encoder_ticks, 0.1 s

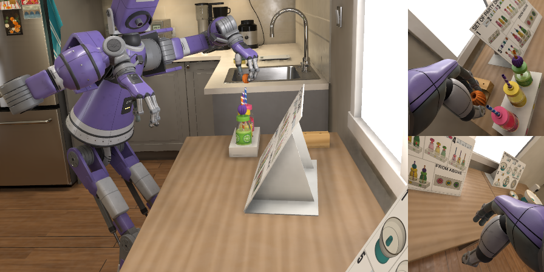R joints 70 79 -22 142 -114 95 -115, 405 -289 227, -1 0 -100, 97 -24 -1, 67, tips 15 6 125, 24 88 126, 7 88 125, -10 40 66. L joints 130 92 -81 137 83 -73 36, 403 291 251, 2 0 -100, -98 18 -2, 25, tips 15 -27 124, 24 -67 125, 6 -66 125, -10 -43 56. Torso joints 397. Base. Camera 1312 -1229 548, -57 77 -28, 81 58 -6
2848,2950,1798,3659,752,3129,744,67,15,6,125,24,88,126,7,88,125,-10,40,66,3527,3100,1129,3603,2991,1220,2458,25,15,-27,124,24,-67,125,6,-66,125,-10,-43,56,397,0,0,2048

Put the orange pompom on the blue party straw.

2864,2945,1804,3658,762,3143,741,67,15,6,125,24,88,126,7,88,125,-10,40,66,3536,3110,1127,3617,2995,1218,2462,10,16,-38,122,23,-61,124,6,-62,124,-10,-42,56,392,0,0,2048
